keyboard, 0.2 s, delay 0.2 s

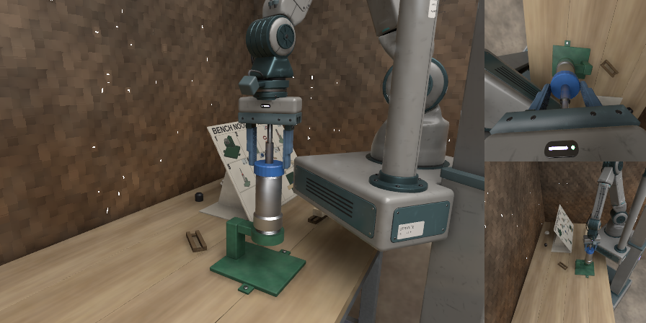R 53 150 619, 1 100 0, -92 1 40, 58. Base. Camera 390, 0 24 97, 100 0 0

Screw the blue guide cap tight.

> e24 x10
